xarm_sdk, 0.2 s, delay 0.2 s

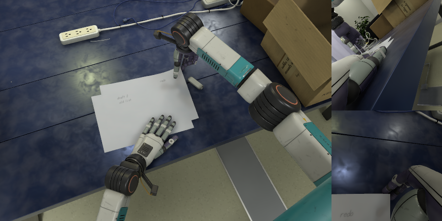R 741 -48 780, -32 28 -91, 68 -60 -42, 50, tips 15 15 122, 24 80 122, 6 80 123, -8 31 78, -18 33 70. L 525 105 695, 26 -34 -90, -57 70 -43, 27, tips 56 -104 74, 26 -141 91, 4 -151 96, -18 -142 92, -40 -121 80. Camera 208 242 1596, 43 -20 -88, -37 -93 4
right.set_servo_cartesian([740.7, -48.3, 779.6, -155.0, 0.1, 48.5])
right.set_gripper_position(459)
right.move_thumb(15.1, 14.9, 122.0)
right.move_index(23.6, 80.1, 122.4)
right.move_middle(5.9, 80.3, 123.2)
right.move_ring(-8.4, 31.3, 78.1)
right.move_little(-18.5, 32.6, 70.3)
left.set_servo_cartesian([525.3, 105.0, 694.7, -154.6, -0.3, -141.4])
left.set_gripper_position(245)
left.move_thumb(55.5, -104.1, 73.8)
left.move_index(26.3, -141.0, 91.4)
left.move_middle(4.4, -151.0, 95.6)
left.move_ring(-18.1, -142.1, 91.8)
left.move_little(-40.0, -121.2, 80.0)

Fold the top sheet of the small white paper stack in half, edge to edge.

right.set_servo_cartesian([728.2, -33.0, 783.8, -154.9, 0.1, 48.6])
right.set_gripper_position(423)
right.move_thumb(15.1, 17.4, 122.0)
right.move_index(23.6, 76.1, 123.5)
right.move_middle(5.9, 76.8, 123.2)
right.move_ring(-9.0, 31.3, 77.8)
right.move_little(-18.0, 32.0, 71.1)
left.set_servo_cartesian([526.6, 107.6, 692.7, -155.0, -0.2, -141.3])
left.move_thumb(55.4, -104.1, 74.6)
left.move_index(27.5, -140.0, 91.8)
left.move_middle(4.5, -150.5, 95.9)
left.move_ring(-17.5, -140.9, 93.0)
left.move_little(-40.0, -121.2, 79.8)
